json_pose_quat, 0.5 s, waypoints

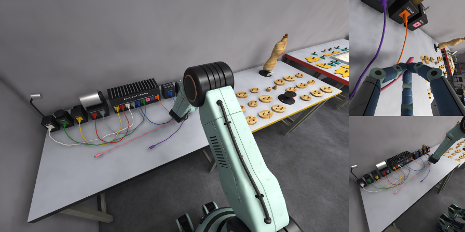R 620 -183 73, 58 -70 -41, -53 -71 45, 3, tips 0 -9 147, 8 4 147, -8 5 147. Base. Camera 47 181 681, 62 -24 -75, -36 -93 0
{"arm": {"position": [0.620, -0.183, 0.073], "rotation": [0.348, 0.827, -0.147, 0.415], "gripper": 0.003, "thumb": [0.000, -0.009, 0.147], "index": [0.008, 0.004, 0.147], "middle": [-0.008, 0.005, 0.147]}, "base": [0.000, 0.000, 0.000]}

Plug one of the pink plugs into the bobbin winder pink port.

{"arm": {"position": [0.627, -0.259, 0.072], "rotation": [0.306, 0.831, -0.047, 0.462], "gripper": 0.000, "thumb": [0.000, -0.008, 0.147], "index": [0.007, 0.004, 0.147], "middle": [-0.007, 0.004, 0.147]}}
